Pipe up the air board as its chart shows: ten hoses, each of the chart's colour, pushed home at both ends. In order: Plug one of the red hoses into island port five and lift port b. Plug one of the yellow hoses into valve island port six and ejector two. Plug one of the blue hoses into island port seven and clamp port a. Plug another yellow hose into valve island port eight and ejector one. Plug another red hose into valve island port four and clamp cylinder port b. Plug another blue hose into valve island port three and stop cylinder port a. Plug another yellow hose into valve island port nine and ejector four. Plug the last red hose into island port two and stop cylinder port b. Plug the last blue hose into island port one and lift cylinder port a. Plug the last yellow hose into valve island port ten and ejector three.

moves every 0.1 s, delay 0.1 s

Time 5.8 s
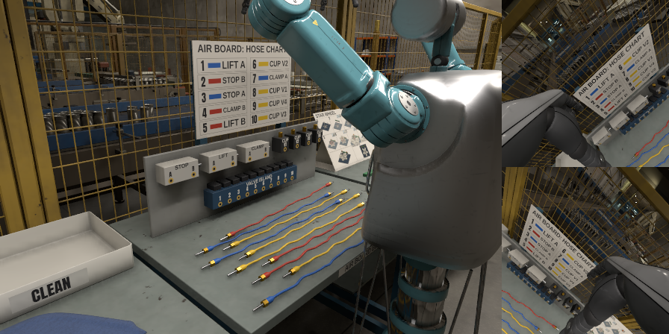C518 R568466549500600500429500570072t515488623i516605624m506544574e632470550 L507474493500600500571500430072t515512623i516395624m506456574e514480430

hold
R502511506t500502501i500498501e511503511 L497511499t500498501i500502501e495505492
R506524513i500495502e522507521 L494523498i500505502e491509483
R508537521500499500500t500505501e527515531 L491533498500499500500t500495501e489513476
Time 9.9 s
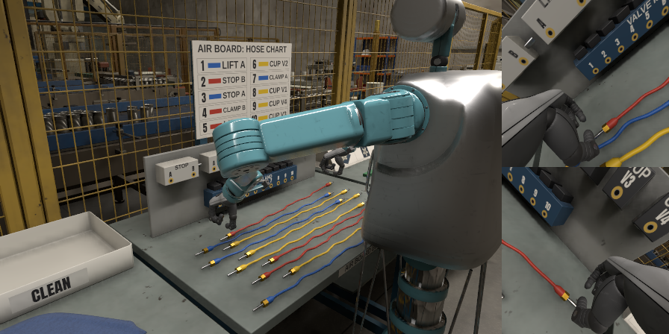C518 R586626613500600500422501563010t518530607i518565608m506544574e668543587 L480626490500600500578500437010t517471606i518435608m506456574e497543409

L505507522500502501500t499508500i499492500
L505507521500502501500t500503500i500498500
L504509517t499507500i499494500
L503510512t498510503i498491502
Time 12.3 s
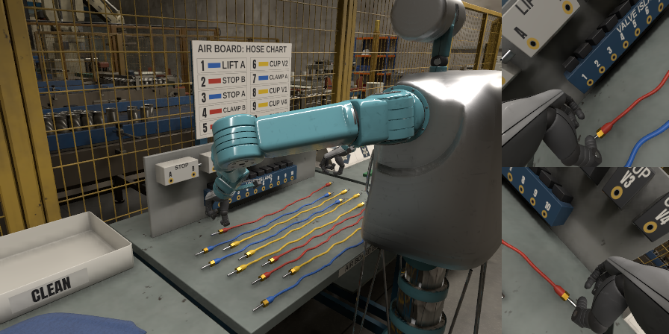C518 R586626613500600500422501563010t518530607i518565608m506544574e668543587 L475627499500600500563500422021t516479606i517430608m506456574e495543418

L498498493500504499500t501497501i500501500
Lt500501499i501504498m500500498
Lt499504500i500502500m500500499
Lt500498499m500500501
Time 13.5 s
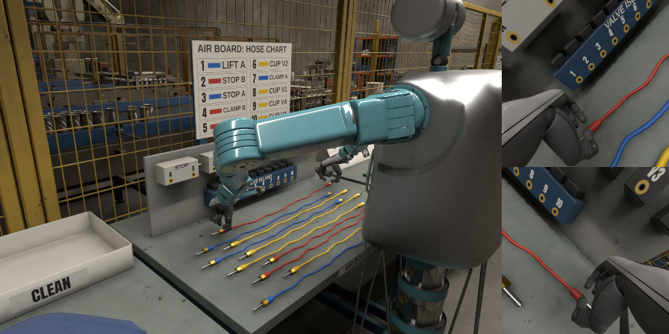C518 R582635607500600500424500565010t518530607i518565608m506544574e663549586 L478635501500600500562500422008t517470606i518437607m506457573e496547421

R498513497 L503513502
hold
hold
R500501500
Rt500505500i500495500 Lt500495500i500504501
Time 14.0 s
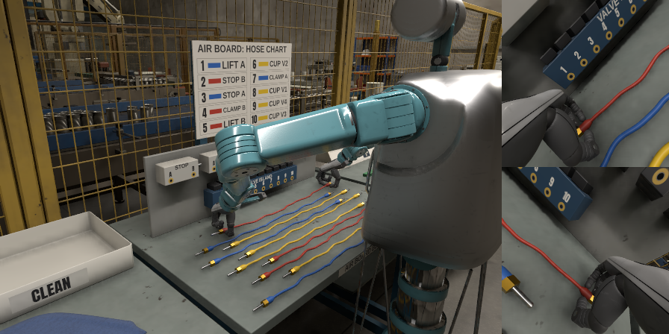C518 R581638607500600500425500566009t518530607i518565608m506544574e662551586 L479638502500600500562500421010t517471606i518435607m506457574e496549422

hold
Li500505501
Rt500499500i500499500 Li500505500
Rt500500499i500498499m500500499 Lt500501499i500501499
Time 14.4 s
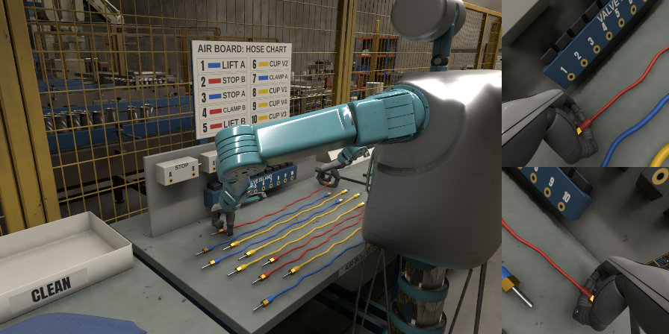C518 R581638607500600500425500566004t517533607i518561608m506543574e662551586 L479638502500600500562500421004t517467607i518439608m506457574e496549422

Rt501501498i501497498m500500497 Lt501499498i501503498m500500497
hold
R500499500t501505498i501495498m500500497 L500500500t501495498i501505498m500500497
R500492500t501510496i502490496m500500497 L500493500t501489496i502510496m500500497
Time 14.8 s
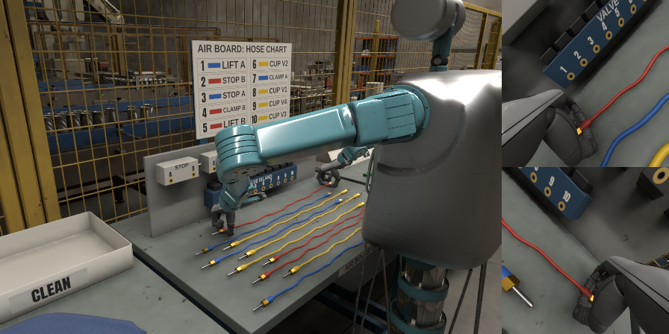C518 R581638607500600500425500566004t518533606i519560607m506543571e662551586 L479638502500600500562500422004t518467606i519440607m506456571e496549422

R500483500500499500500t502517492i503485492m500500497 L500483500t502483492i503515492m500500497
R500471497501496500500t502518490i503484491m500500497 L502470501500503500500t502482490i503516491m500500497
R499460495501492500500t502519489i503484491m500500497e512476503 L505460502500507500500t502481489i503516491m500500497
R498451493501490500500m500500497e513470503 L507452503500510500500m500500497
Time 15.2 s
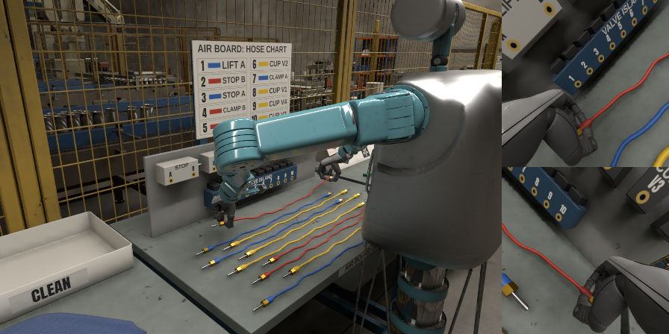C518 R581627606499600501421499561001t519535606i519558606m506544567e666545587 L480627502500600500558500419001t518465606i519442606m506456568e495542419

R498447491501488500500m500500497 L507447503499512500500m500500497e499468487
R499445490501487499500 L508444503499513500500m500500497e500466490
R498444491501487500500m500501498 L508443503500513500500e502469488
R498445491501487500500e513480497 L508444503500513500500e503474488
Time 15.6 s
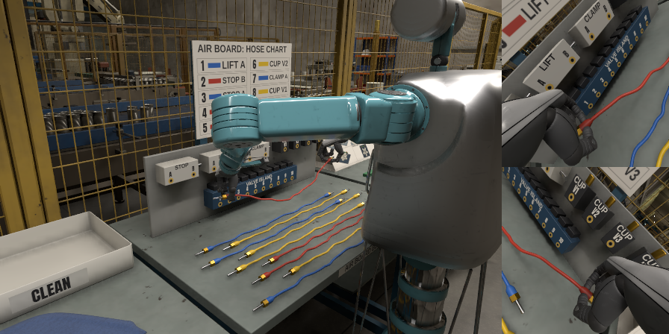C518 R581604602499600503411498546001t519535606i519558607m506544564e672533586 L483604504499600500543500410001t518465606i518442607m506456564e495529414

R496444490501486500500e506490498 L508445504500513500500m500499499e503476491
R491450484501484499500e503485499 L508451504499515499500
R484455479502483500500e491481501 L507455506499517499500e503484498
R475468473502482500500e481483504 L506467507500519500500
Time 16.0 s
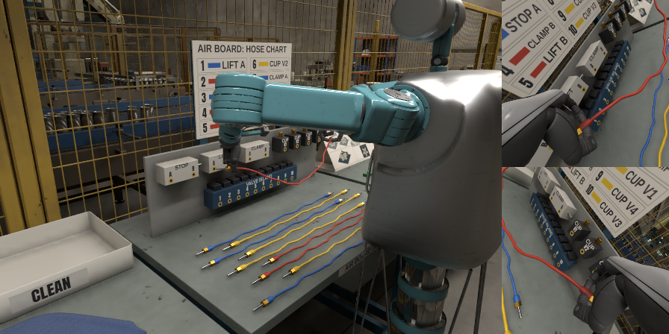C518 R578584597498600505404497528001t519535606i519558607m506545563e675529586 L486584505499600500525500403001t518464606i518442607m506456563e497522411

R470483468502481499500 L505482506500519500500
R464491466502480500500 L503490508500519500500
R462499464502480500500 L504498507500519500500
R461501463502481500500 L504501507500519500500
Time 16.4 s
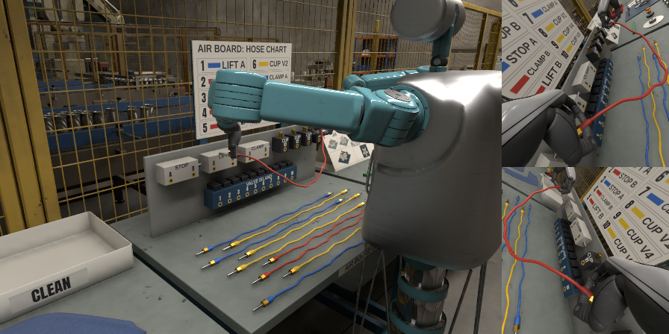C518 R565577583497600508400497500001t519535606i519558607m506545563e664524588 L488577508499600500498500400001t518464606i518442607m506455563e496520413

R461501462502481500500e456496500 L503501507500519500500
R461502462502481501500e455496497 L503501507500519500500
R461502463502481501500 L503501507500519500500
R461502463502481500500 L503502507500519500500
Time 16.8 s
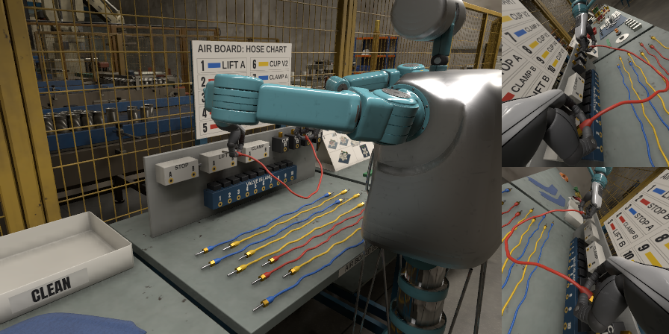C518 R548578567495599510404498472001t519536606i519558607m506545563e645522587 L490577511499600500470500405001t518464606i518442607m506455563e495522418

R461501463502481500500 L503502508500518500500
R461501463502481501500 L503501508500518500500
R462503463502481501500e454507482 L504501507500519500500
R463509464502481500500e454509478 L503502507500518500500
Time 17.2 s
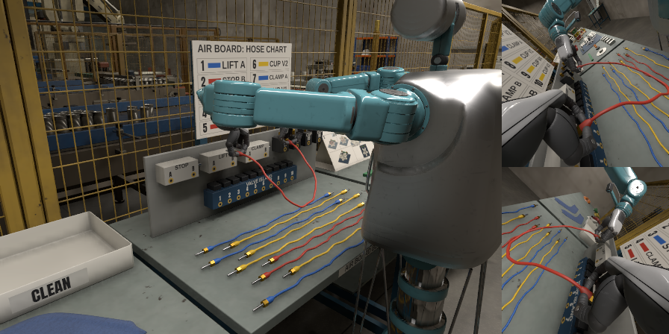C518 R530579549491599511418499443001t519536606i519558607m506545563e621525580 L491578515499600501442500418001t518464606i518442607m506455563e494526428

R465517468502483500500 L502503508500516500500
R475532479501488501500 L501506508500512501500
R486546491501494501500 L501508508500506501500
R493552501 L502509508
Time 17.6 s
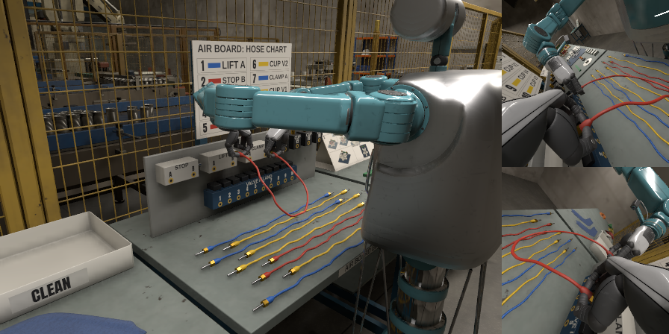C518 R519589540489599511429500429001t519536606i519558607m506545563e608531573 L491580517498600501429500429001t518464606i518442607m506455563e495527435

R494551505e494529492 L503510509
R492547508e493527490 L503511509500500500500
R491543509e492527487 L504513509e501502510
R493541509e493527486 L505514508
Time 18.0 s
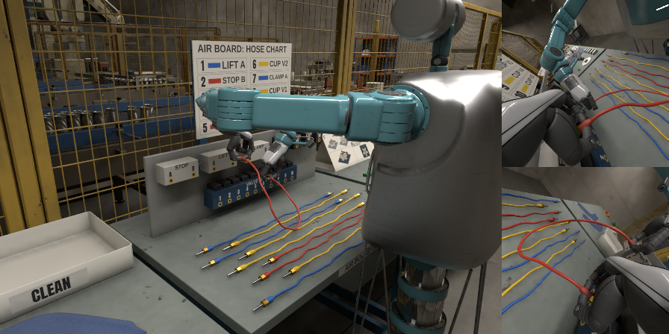C518 R515612542489599511430500429001t519536606i519558607m506545563e604547568 L493585522499600501429500430001t518464606i518442607m506455563e495530440

R494539507e493525485 L505515508
R496534504e494521486 L504519505
R498527501 L502519503
R500515500 L501512501
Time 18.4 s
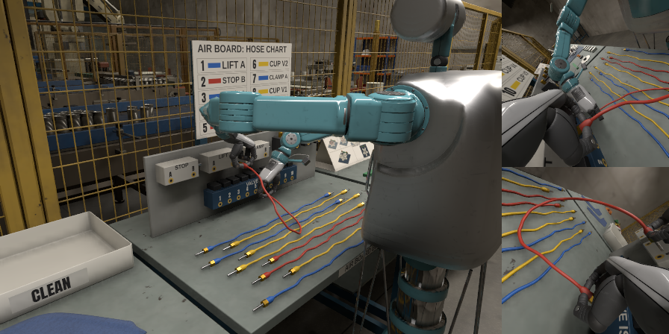C518 R514625544489599511430500429001t519536606i519558607m506545563e602555563 L494592524498600501429500430001t518464606i518441607m506455563e496532442

hold
R500500500
R500500500
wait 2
R499499501499499500500 L498499502500499500500
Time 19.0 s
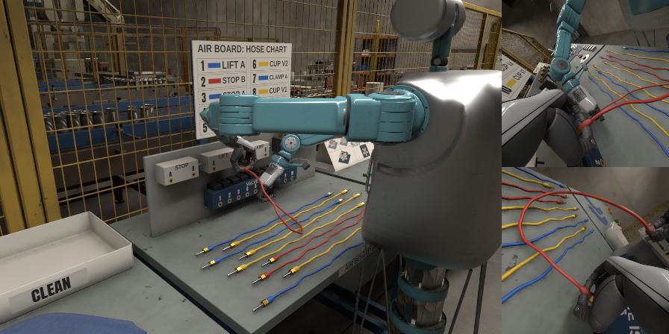C518 R514628544489599512429500429001t519536606i519558607m506545563e601557561 L495594524498600501429500430001t518464606i518441607m506455563e496533442

R498498503499498500500 L496499504500498500500
R497499503500498500500 L496499505
R497499504 L497499504
R497499504 L497499503t502483490i504517489
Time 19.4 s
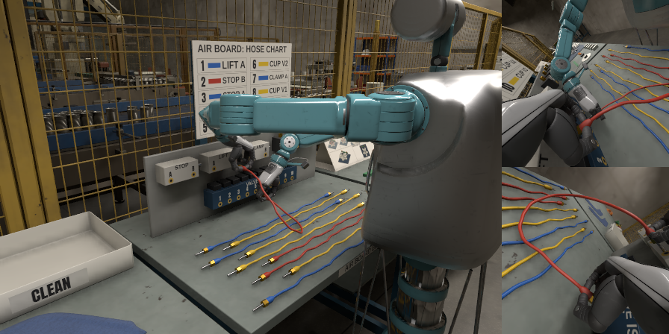C518 R513627545488599511431500428001t519536606i519558607m506545563e600558560 L493593526498600501430500429001t518464606i518441607m506455563e496534444

R497499503 L497500503
R497499502
L499500501
hold
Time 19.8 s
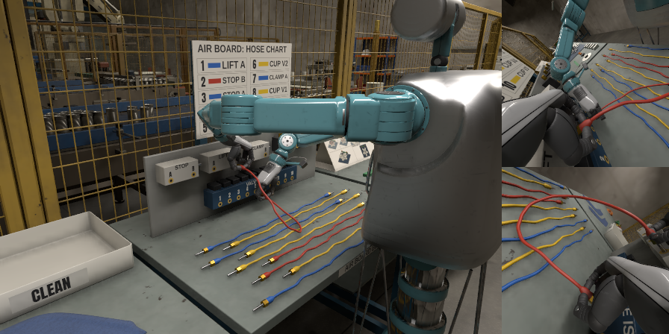C518 R512627546488599511431500427001t519536606i519558607m506545563e599558558 L492593527498600501430500429001t518464606i518441607m506455563e496534445

hold
R499496501501500501500t501514492i503485491m500501499 L499498501t501486492i503515491
R498492502502501502500t500512493i502487492 L497497503t501488493i503514492
R496492504503501503500t500511494i502488493 L495497505t501489494i502512493
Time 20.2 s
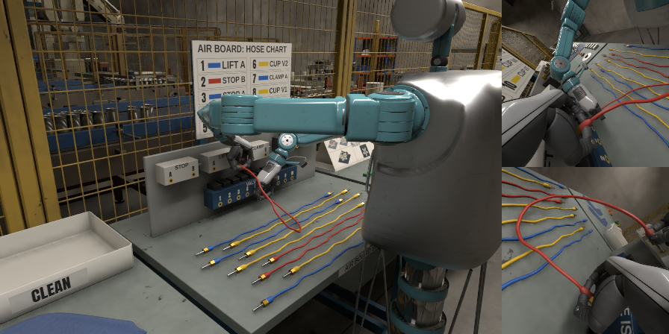C518 R511626546488599512431500428001t519535606i519558607m506545563e599558559 L492593527498600501430500429001t518464606i519441607m506455563e496534446

R494495505504500504500t500510494i501489494 L495498506t501490495i502511494
Ri497491495 L496499505t501490495
Rt500510495 Lt501491495
Ri501491495 Li502510495
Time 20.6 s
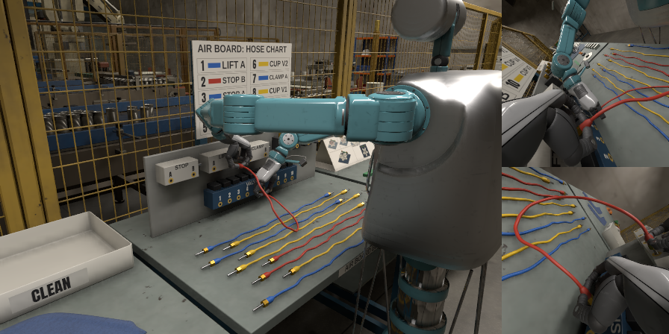C518 R510624548484597516431500428002t518534606i519558607m506546563e600556560 L491592529499600501430500429002t518465606i519442607m506455563e497534448

Rt500509495
Li501509495
R499500501t500505498i500495498 Lt500495498i500505498
Rt500500501i499500500 Lt499500500i499500500
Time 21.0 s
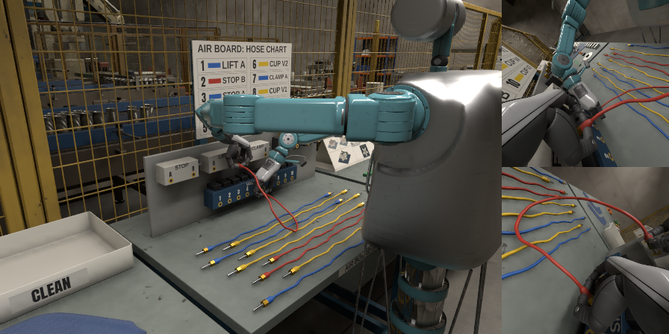C518 R510624548484597516431500428002t518534606i519558607m506545563e600556560 L490592529498600501430500429002t519466606i520442607m506455563e497534449

Rt500499500i499501500 Lt500501500i500499500
Rt500498500i500502500 Lt500502500i500498500
Rt500498499i500502499 Lt500502499i500498499
R500500500t500497500i500503500 L499500500t500503500i500498500
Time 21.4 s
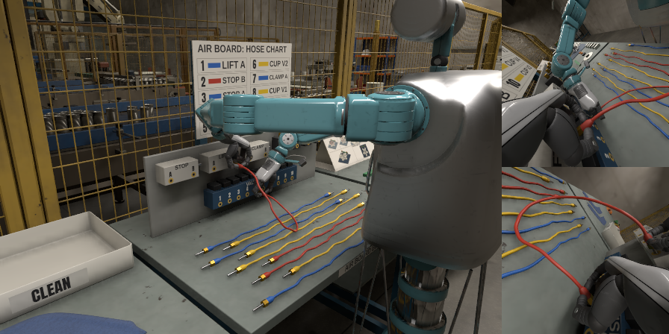C518 R509624548484597516431500428006t518532606i518560607m506546563e600556560 L490592529498600501430500429005t519468607i519440608m506455563e497534449

Rt500497500 Lt500503500i500497500
Rt500499500i500502500m500499502 Lt500501500i500498500
R502501498t499500500i499502500m500499505 L503500498m500500501
R505501494500501500500m500499506 L506501494t499500500i499499500m500501505
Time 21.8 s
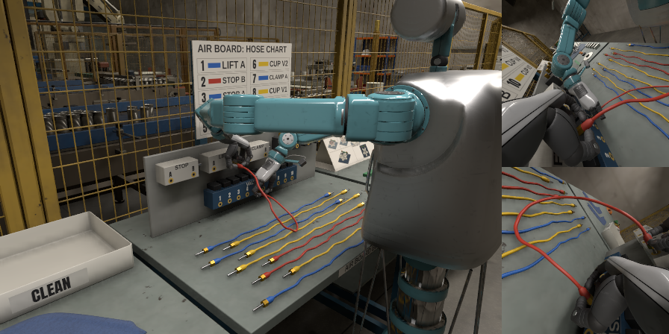C518 R510624548484597516431500428009t518530606i518563607m506545563e600556560 L490592529498600501430500429009t519470606i519437607m506455563e497534449

R507501492m500500506 L509501491500501500500m500500506
R507501491500501500500m500500506 L510501491m500500506
R505501493m500499505 L507500493m500500506
Rm500500502 Lm500501505
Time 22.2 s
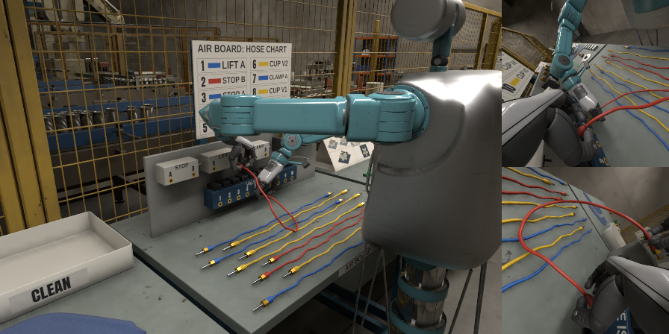C518 R512625545484597516430500429009t518530606i518564607m506544572e602556563 L494592525498600501429500429009t518470606i518436607m506456570e496534443

R501500500m500500502 L501500499
Lm500500502
Rt500505500i500496500m500500502 Lt500495500i500504500
hold
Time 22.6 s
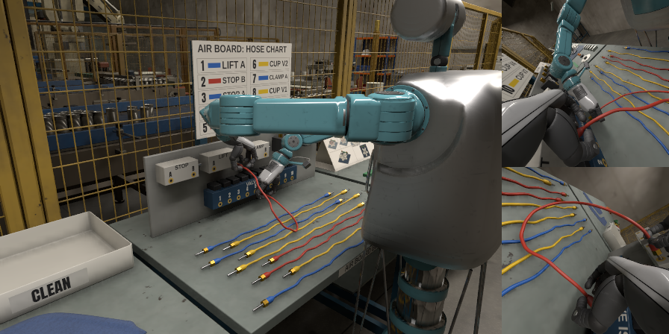C518 R513625545484597516430500429008t518531606i518564607m506544574e603556563 L494592525498600501429500429008t518470606i518437607m506457574e496534443

Ri500495500 Li500505500
Ri500495500 L500500501i500505500
Rt500501500i501495500 Lt500498500
Rt500501500i501495500 Li501505500
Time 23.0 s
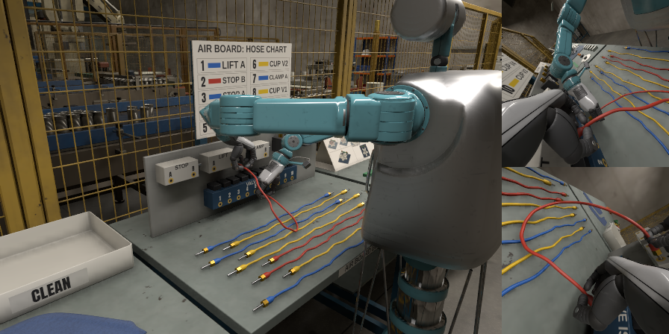C518 R513625545484597516430500429001t518535606i518558608m506544574e603556563 L494592525498600501429500429001t518465606i518443608m506456574e496534443

Rt500502500i501495500 Lt500498500i501505500
Rt500503500i500495500 Lt500497500
Rt500503500i500495500 Lt500496500i500505500
Rt500504499i501495499 Li501505499
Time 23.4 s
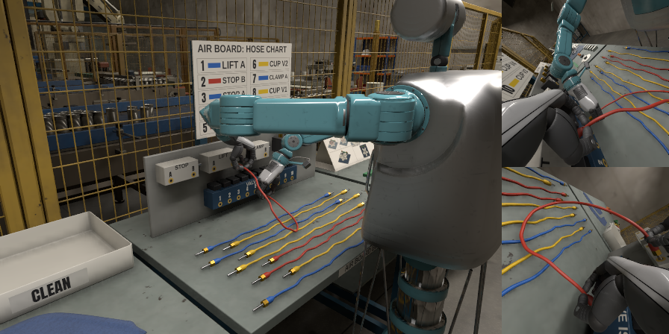C518 R513625545484597516430500429000t518536607i519553609m506544574e603556563 L494592525498600501429500429000t518464608i519446609m506456574e496534443

Rt500502499i500499499 Lt500498499i500503499
Rt501508495i502492495m500500499 Lt501492495i502508495m500500499
R498500502t502516490i503486490m500500497 L498501501t502484490i503515490m500500497
R494500505t503521486i504481486 L495500505t503479485i504519485
R492500508m500500497 L493500508t502479486m500500497
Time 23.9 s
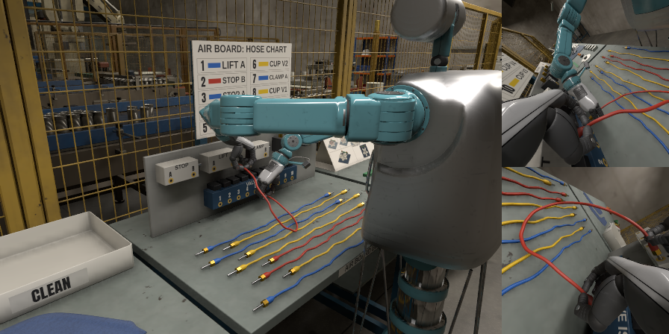C518 R512625545484597516430500429000t518537607i520553608m506544573e602556563 L494593526499600501429500429000t518463607i520448608m506456572e496534444

R491500510m500500497 L491500509i504518486m500500497
R490501511m500500497 L490500510i504518487m500500497
R489500513m500500497 L488500511m500500497
R491501512m500500497 L489500510m500500497e503498513
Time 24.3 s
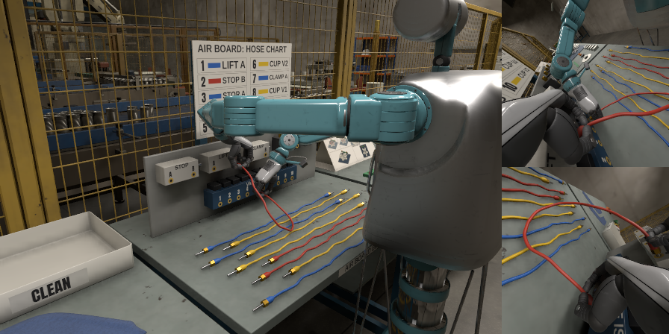C518 R510625547484597516430500428000t518537606i519552607m506544569e600557560 L492592528499600501429500429000t518463606i519448608m507456569e497535447

Rt502520488m500500497 Lm500500497e502497507
Rm500500497 L494500505m500500497
Rm500500497 Lm500500497
Rm500500497
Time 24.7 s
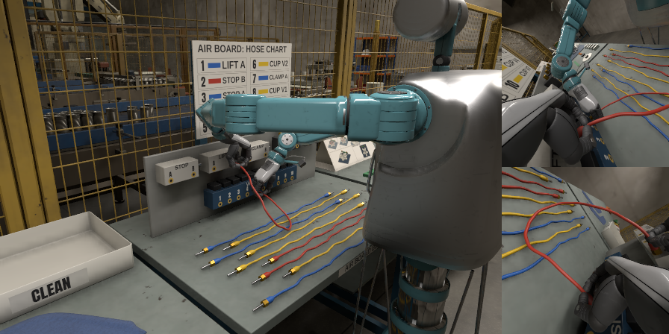C518 R509625548484597516430500429000t518537606i519552607m507544565e599557558 L491592529499600501429500429000t518463606i519448608m507456565e498534450

Rm500501498 Lm500499498
Rt502519488i504482488 L495500504t502480487i504517487
R498500503t502514492i503488492m500500502 L498500502t501486491i502511491m500500502
R501500499t500503499i500501498m500500504 L500500499t500497497i500499497m500501507
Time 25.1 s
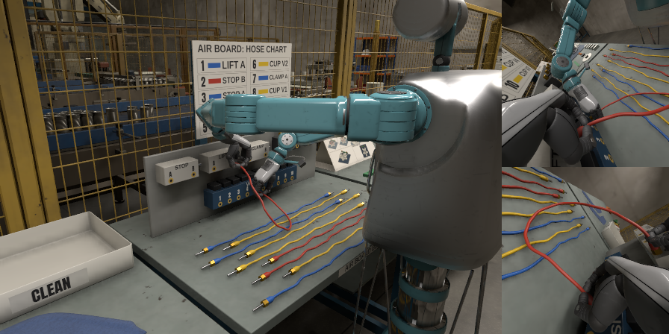C518 R509625547484597516430500429000t518537606i519552607m507545563e599557558 L491592529499600501429500429000t518463606i519448608m507455563e498534450

Rt500495500i499510500m500499510 L500500499t499506500i498490500
R500498500t500494501i499511500 L500498500t499507501i498489501m500500506
R503489496t499492501i498511501e503489509 L503490497t499508501i498489501
R507479492i499504501e507481516 L507482492t499504501i499495501m500500502
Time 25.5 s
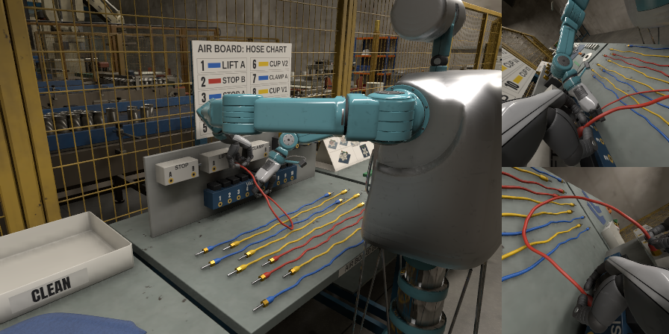C518 R509624547484597516430500429005t518532606i518562607m507544572e600557560 L491592528498600501429500429005t518468606i518439608m507456570e497534448

R510467491t500499500m500500502e510474520 L510479490t500501500i500499500m500500502
R510458490t500501500e511470519 L510481491i500502500m499500503
R509450491i500499500e509467516 L508486491
R508447492e509466513 L508489491
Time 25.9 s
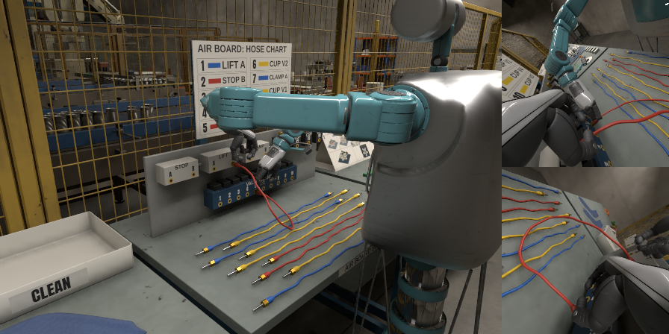C518 R514606543484597516430500429008t518530606i518564608m507544574e604543569 L496583524498600501429500429008t517470606i518436608m506456574e495529441

R509445493499501500500e509466511 L508489491m500500501
R512447494e510468510 L507489490500499499500
R520452502499505500500t500502499i500498499m500500499e519469514 L503491486500494499500t500498499i500503499m500500499
R530461510498510499500t500501500i500498500e532470519 L499493480500489500500t500498500i500502500m500499500
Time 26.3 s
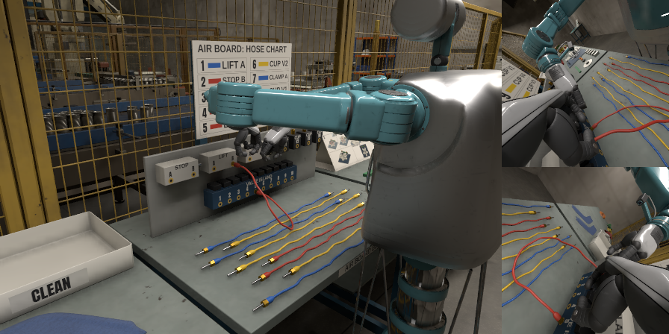C518 R518586541484597516428499430008t518531606i518564608m507544575e608532573 L499579520499600501431500428008t517469606i518437608m506457574e495527437

R540476520497515499500t500502499i500497499e542476522 L495496476500486500500t500497499i500503499m500500499
R545490527497517500500t500505498i501494498m500500497e549483522 L492498474500483499500t500499500i500501500m500500501
R546498530496519500500t500500499i500499500m500500501 L490501474499481499500t500499499i500502499
R546501530496519499500t501504499i501496499m500500499 L489501475500481500500t501496498i501505498m500500498e504496465
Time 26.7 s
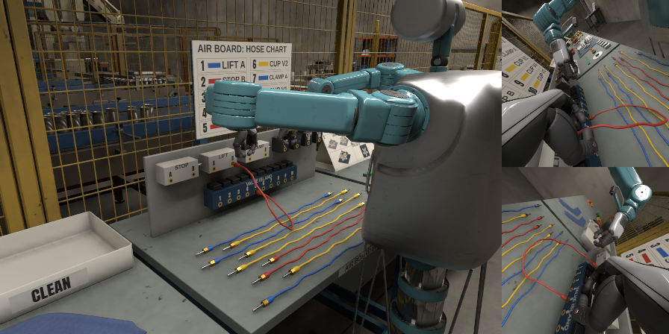C518 R535577550487598516415497448002t518534605i518559606m507544572e624521582 L496578510499600501448500414004t518467606i518439607m506457574e495525423

R546502530497519499500t500499502i500501502m499500502 L489501474500481500500t500501500i500501500m500500501e505497466
R547502531497519499500t500500501i500498500 L489501474500481499500t500497499i500504499m500500499e506499467
R547502531497519499500t500505498i501494498m500500498 L489502474500481499500t500500502i500499502m500500502e509502469
R546501531497519499500t500499500i500499500m500500501 L489501474500482500500t500499500i500502500m500499500e509503470
